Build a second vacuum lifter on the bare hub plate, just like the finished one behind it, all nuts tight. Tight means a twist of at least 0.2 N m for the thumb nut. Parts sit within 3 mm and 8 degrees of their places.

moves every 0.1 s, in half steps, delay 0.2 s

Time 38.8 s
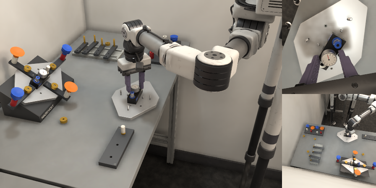C534 R495661503500600500410500457041e548600428

R483488401500532500500e558496473
R484496394500536500500e559504474
R482500390500536500500e554510477
R482502390498536501500e547514482
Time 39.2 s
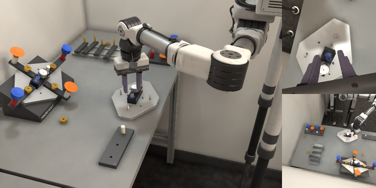C534 R493657489500600500404500472030e557599423

R482506395498534501500e542510485
R484510402500530500500e535508489
R488514424500526500500
R493518448498520501500
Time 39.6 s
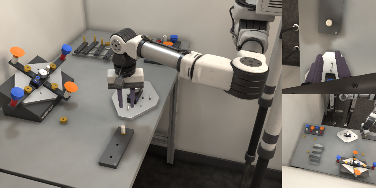C534 R488657465500600500400500498026e567602419

R496512474498510501500
R498504492
hold
hold
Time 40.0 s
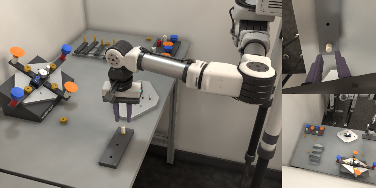C534 R486660453500600500401500512026e571604418

R499506498500510500500
R500514496500520500500
R499518494500524500500
R499520494500524500500
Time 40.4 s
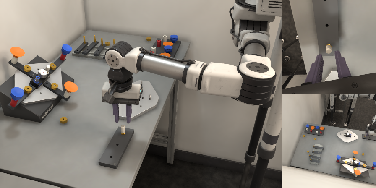C534 R486662453500600500402500520026e571605418

R498534497500514500500e502512499
R499546498e502516499
R500532500
R500512500
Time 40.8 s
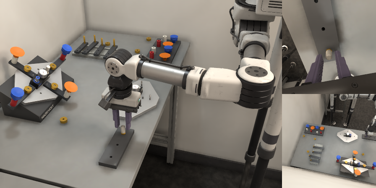C534 R486669452500600500405500530026e571608418

hold
R500500500500500500474
hold
hold
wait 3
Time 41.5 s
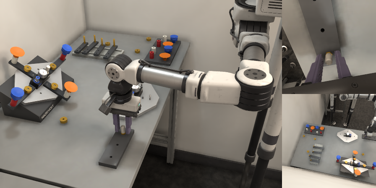C534 R486670452500600500405500530026e571609418

hold
hold
R501480502
R501460506
R505446525
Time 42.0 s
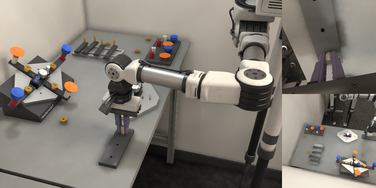C534 R486670452500600500405500530012e571608418

R510444548
R514452571e481470507
R517464588e473474509
R517476597e466478513
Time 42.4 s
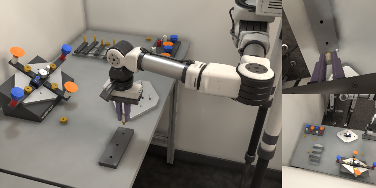C534 R487660457500600500405500530012e570604418

R518484601
R519488603
R519490603e448490522
R520496602e444488526
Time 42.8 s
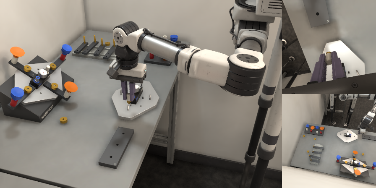C534 R491654477500600499405500530012e563600421

R519500600e441490530
R516506595e440496533
R515512584e445500532
R512522560
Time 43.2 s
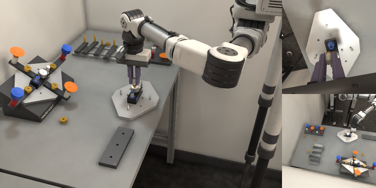C534 R496653502500600500405500530012e547597429

R507528535
R503520517
hold
hold
